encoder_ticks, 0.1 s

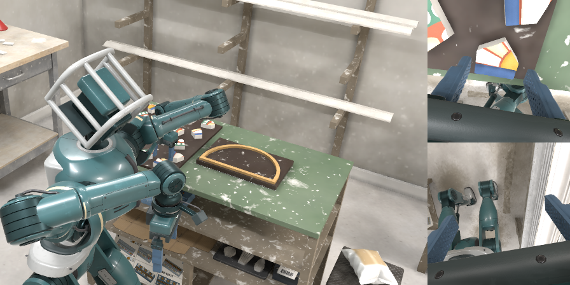R joints -9 128 38 118 -45 91 -135, 321 -264 1137, 0 0 -100, 0 -100 0, 110. L joints 113 27 100 127 85 62 -79, 76 533 882, 0 -1 -100, 95 -32 0, 67. Torso joints 354. Base. Camera 560 -1143 1965, -14 86 -50, 97 21 8
1943,3507,2475,3391,1531,3083,507,110,3328,2353,3184,3492,3011,2756,1145,67,354,0,0,2048

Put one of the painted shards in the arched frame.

1943,3507,2475,3391,1531,3083,508,110,3318,2376,3217,3486,3041,2734,1126,67,354,0,0,2048
